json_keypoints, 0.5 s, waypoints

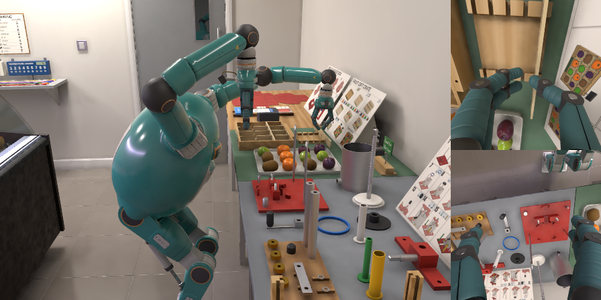R 288 -350 307, 0 0 -100, 0 100 0, 126, tips 0 -75 146, 12 74 147, -12 74 147. L 630 361 75, -8 -1 -100, 99 10 -8, 9, tips 0 13 145, 12 -13 147, -12 -13 146. Base. Camera 306 -1555 629, -7 94 -33, 100 6 -2
{"right": {"points": [287.9, -350.3, 427.4, 288.0, -423.5, 307.5, 288.0, -277.4, 307.3], "thumb": [0.0, -74.9, 145.6], "index": [11.5, 73.6, 146.7], "middle": [-11.5, 73.6, 146.7]}, "left": {"points": [640.1, 361.8, 194.3, 644.5, 362.4, 73.5, 616.0, 359.5, 75.9], "thumb": [0.0, 13.2, 145.0], "index": [11.5, -12.5, 146.8], "middle": [-11.5, -12.6, 146.5]}, "base": [0.0, 0.0, 0.000]}

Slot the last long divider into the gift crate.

{"right": {"points": [287.7, -350.4, 427.4, 287.8, -423.5, 307.4, 287.7, -277.4, 307.4]}, "left": {"points": [658.3, 361.8, 194.4, 663.8, 363.0, 73.7, 635.3, 360.2, 75.8], "thumb": [0.0, 12.7, 145.0], "index": [11.5, -12.6, 146.7], "middle": [-11.5, -12.8, 146.3]}, "base": [0.0, 0.1, 0.000]}
